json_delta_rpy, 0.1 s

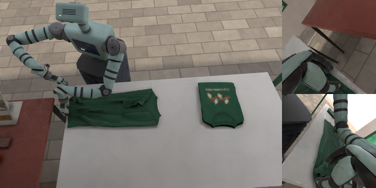R 378 -89 131, -2 9 -100, -12 99 9, 40, tips 13 13 104, 18 65 105, 4 65 106. L 520 -13 25, -17 -3 -98, -97 -19 17, 30, tips 13 -18 104, 18 -60 106, 3 -61 106. Base. Camera 838 759 1284, -45 -22 -87, -38 92 -4

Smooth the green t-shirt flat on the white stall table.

{"left": {"position": {"x": 1.9, "y": -4.9, "z": 4.0}}}
